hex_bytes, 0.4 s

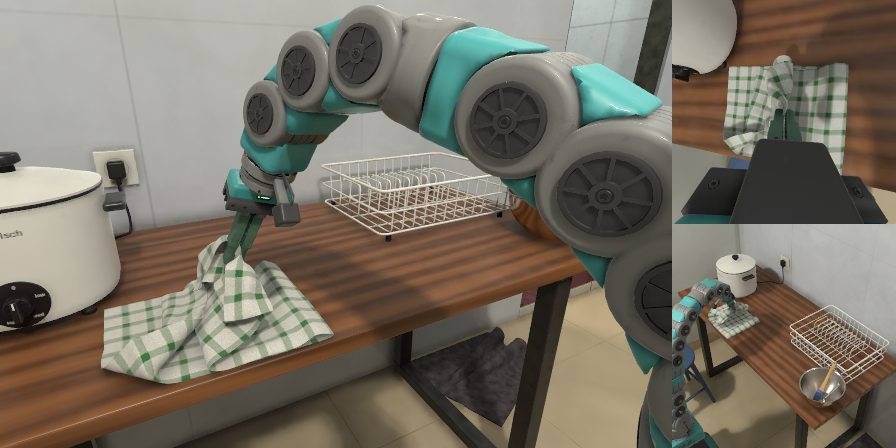R -152 239 522, -42 87 26, 85 29 44, 3. Camera 341, 0 34 94, 100 1 0

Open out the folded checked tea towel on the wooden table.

84596E7778997D4848ED2
